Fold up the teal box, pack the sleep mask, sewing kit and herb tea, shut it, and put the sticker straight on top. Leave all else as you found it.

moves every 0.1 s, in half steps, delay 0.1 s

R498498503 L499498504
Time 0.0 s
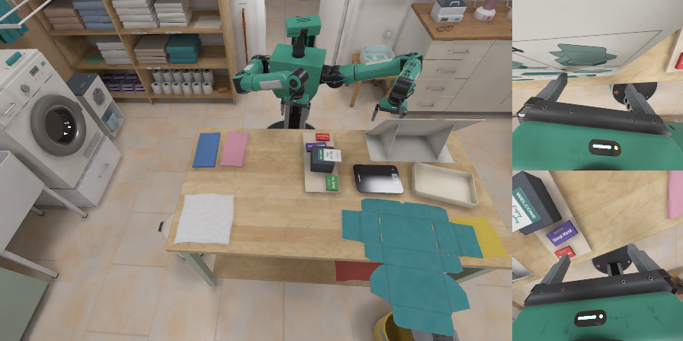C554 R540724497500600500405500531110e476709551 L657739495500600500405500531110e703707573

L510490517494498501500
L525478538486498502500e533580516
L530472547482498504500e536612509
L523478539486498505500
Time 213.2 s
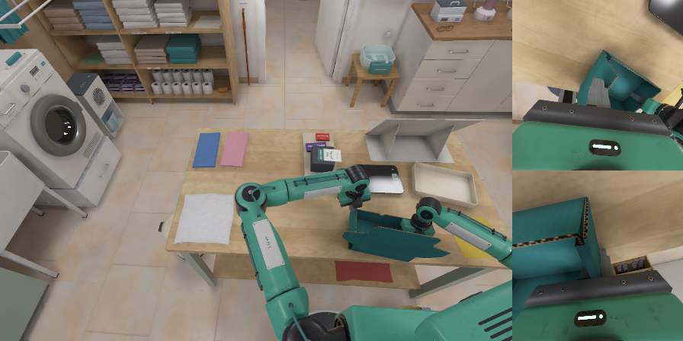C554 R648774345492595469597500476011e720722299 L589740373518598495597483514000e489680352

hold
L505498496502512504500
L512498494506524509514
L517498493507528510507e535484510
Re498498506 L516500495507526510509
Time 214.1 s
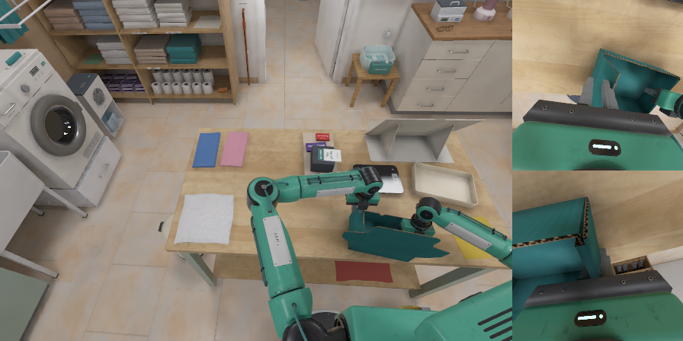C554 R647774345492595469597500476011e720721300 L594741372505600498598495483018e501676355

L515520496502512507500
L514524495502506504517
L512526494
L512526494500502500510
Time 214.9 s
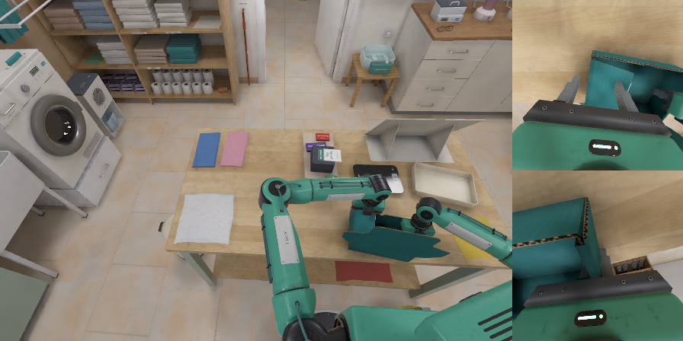C554 R648774345492595469597500476011e720721300 L599752371500600500597500475065e509682357

L505528496
L502528497e507512500
L500528497
L500528497
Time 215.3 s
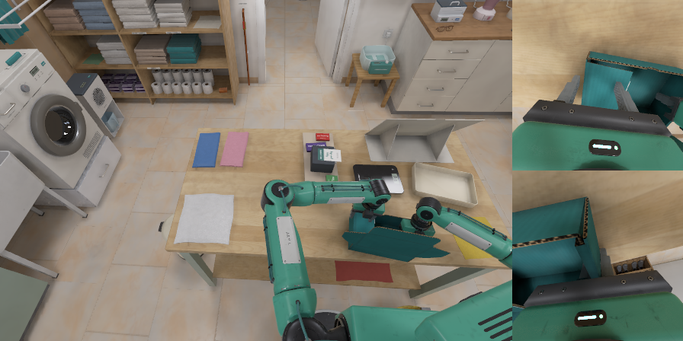C554 R648774345492595469597500476011e720721300 L601758371500600500597500475066e510685357

L500518497
hold
L498500499
L498500499500500500497
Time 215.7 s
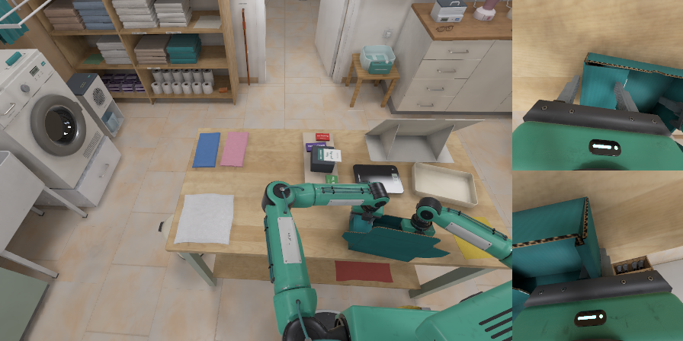C554 R648774345492595469597500476011e720721300 L601761370500600500597500475066e511686357

hold
hold
hold
hold
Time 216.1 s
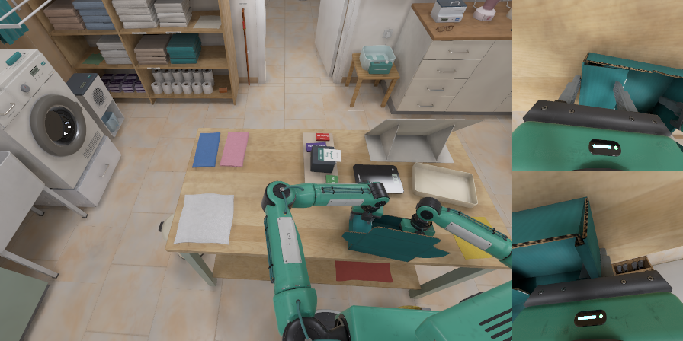C554 R648774345492595469597500476011e720721300 L601761370500600499597500475063e511686357

hold
L495508494496500502500
L492518487490500503496
L490524483488500503500
L489524482488500503494
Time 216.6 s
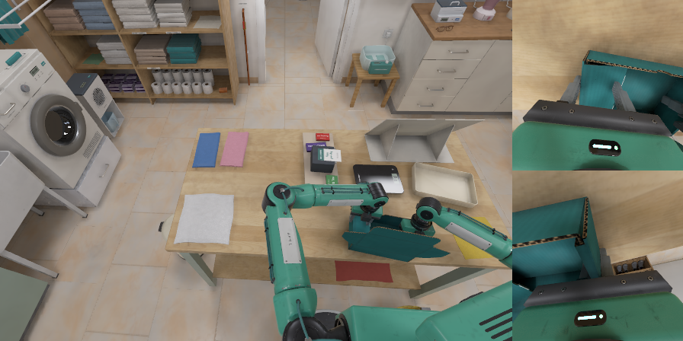C554 R648774345492595469597500476011e720721300 L600764369499600494597500475059e511689357

L487522481486500502500
L484520481485500504492
L481518479484500505500
L481516479483500507489
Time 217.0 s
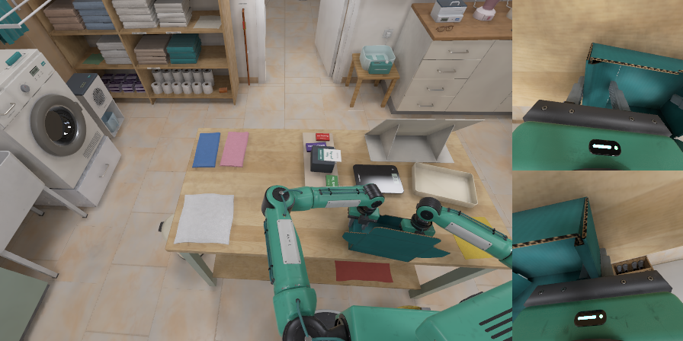C554 R648774345492595469597500476011e720721300 L598768365497599485597500475045e510692356

L479514478483500507500
L480514476483500507489
L478510476483500510500e507508500
L476512475482500511500
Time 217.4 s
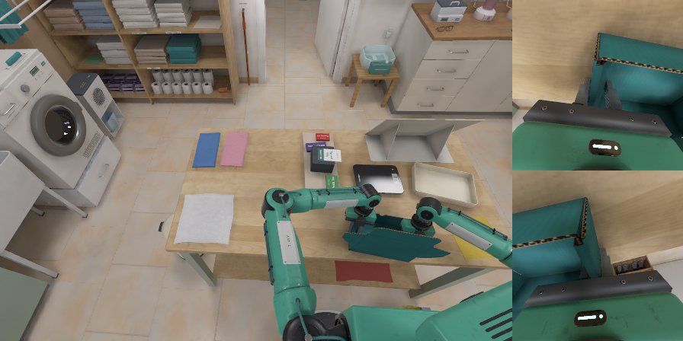C554 R647774345492595469597500476011e720721300 L594770360492595471597501476027e510695356

L480512483489500509490
L486512492495502506490
L486514495499502509490
L485516494498502513490
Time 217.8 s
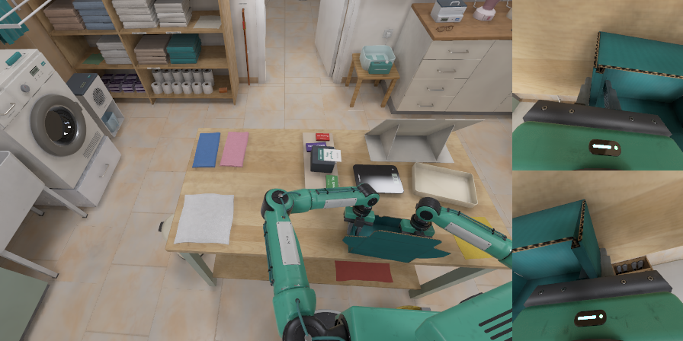C554 R647774345492595469597500476011e720721300 L593770359491594466597500476023e510696356

L485520494497502515490
L486524495498502513490
L488526496
L492522497500502510494
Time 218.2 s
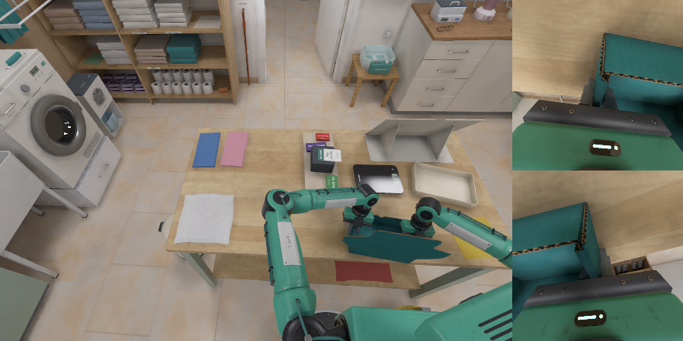C554 R647774345493595469597500476011e720721300 L591772359488593464597503477013e511697356

L495518496
L495518496500504507500
L495520496498504506500
L495524496
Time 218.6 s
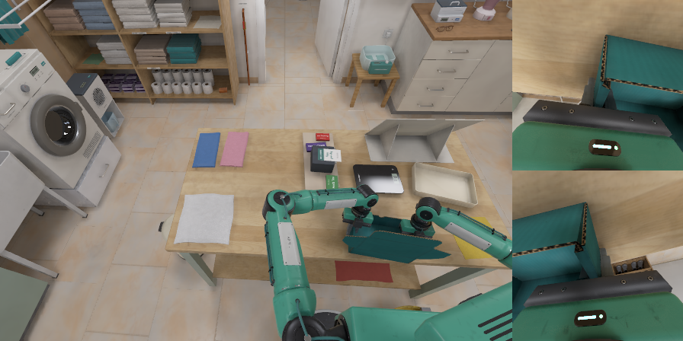C554 R647774345493595469597500476011e720721300 L591773359488593465597504477012e511697356

L495526496497502508500
L494528495
L495530494
L495530494491502509500
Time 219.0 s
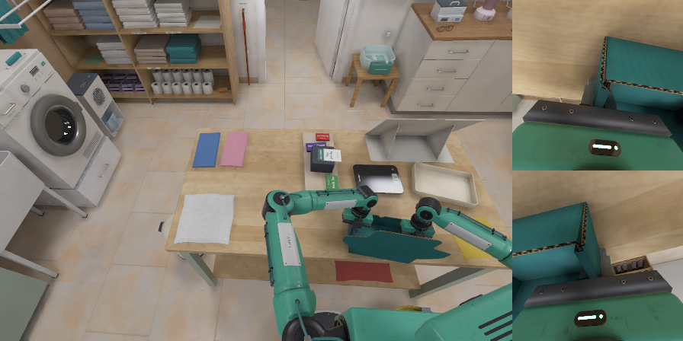C554 R647774345492595468597500476011e720721300 L591774359489594467597503477012e511698355

L495532494
L493536493487502511500
hold
hold
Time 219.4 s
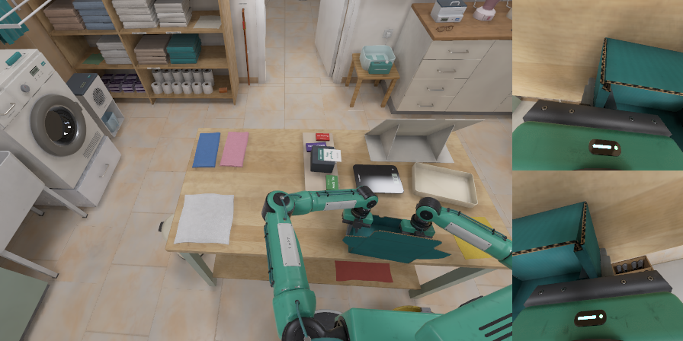C554 R647774345492595468597500476011e720721300 L592774359489594468597504477012e511698355

hold
L494534491
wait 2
R501504498500498500496 L494526491489500509500
R500504497500494500500 L494518491490496507509
L494508491
R500504497497498500500 L495500489491496506500
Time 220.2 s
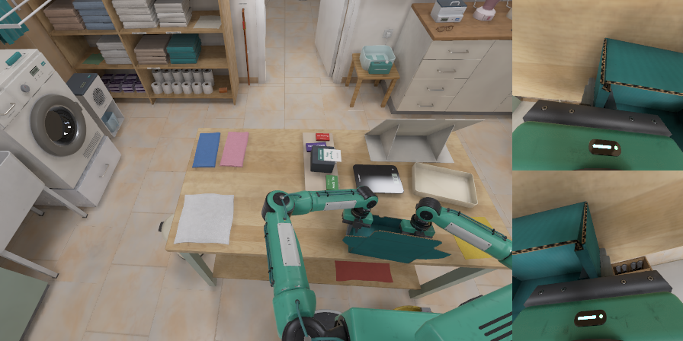C554 R647774345493595469598500478010e720721300 L591774359489594468597504477013e511698356

L495496486
L495496484
L493498483
L491500481498502503492e502494501
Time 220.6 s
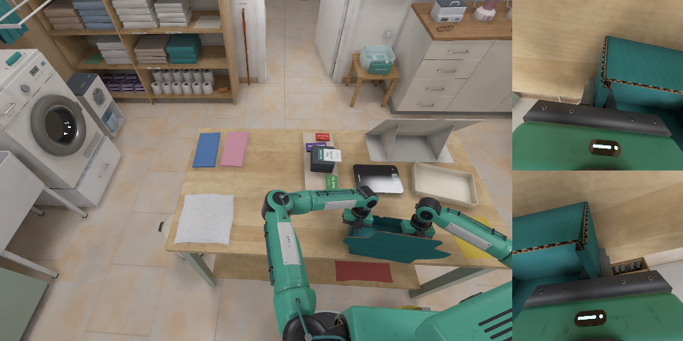C554 R648774345493595469598500479009e720721300 L591773358489593465598504479013e510698355

L492500484499502504504
L494500488498502506504
L491502491499504509500
hold
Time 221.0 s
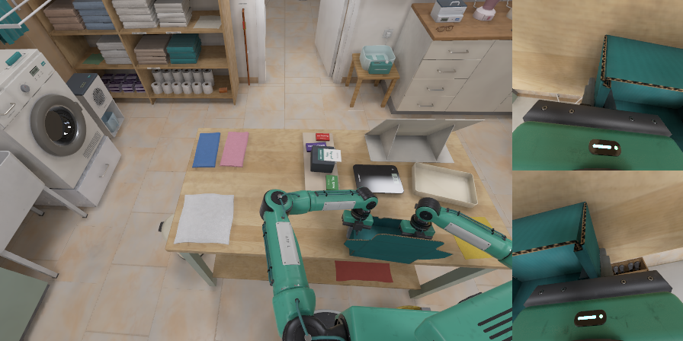C554 R648774345494595468598500480010e720721300 L591773356489593465598504480011e509697355

L492504494499506509500
hold
L492504494
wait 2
L494504495500504507506
L494506498
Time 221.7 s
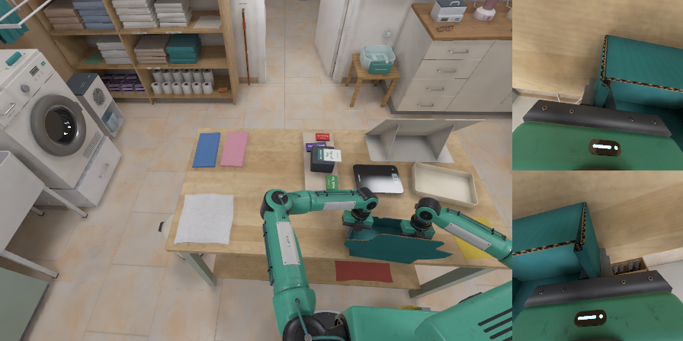C554 R648774345494595468598500480010e720721300 L591773356489593465598505480012e509697356

hold
L495506496
hold
L494508495
L495512494498504506500
L495514494
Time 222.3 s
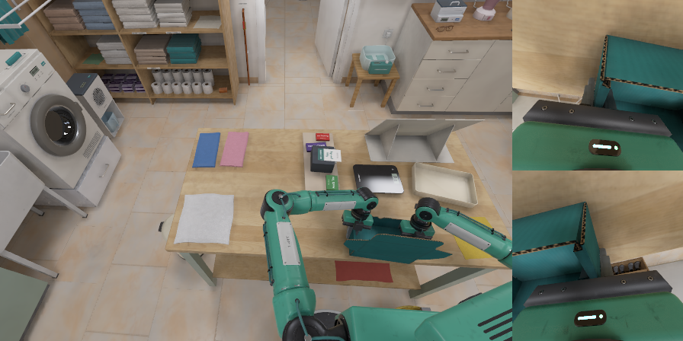C554 R648774345494595468598499480010e720721300 L591773356488593465598505480012e510697356

L495516494
L495520494495504506500
L495522494
L495524494
